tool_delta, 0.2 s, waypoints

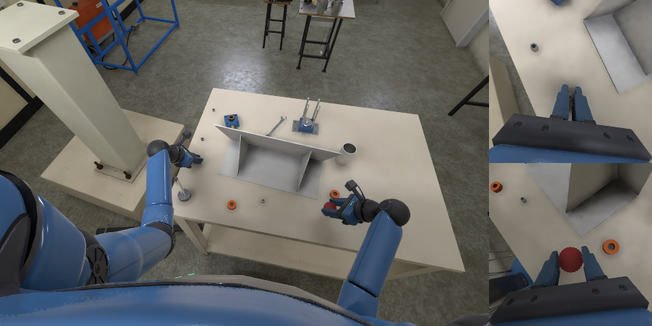R 306 765 301, -42 82 39, 69 0 72, 42. L -200 810 537, 42 82 39, 68 0 -73, 12. Base. Head 11 57. Camera 833, 0 84 54, 100 0 0

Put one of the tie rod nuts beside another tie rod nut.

R501547503494499509490 L528491470501500500488 B500500500
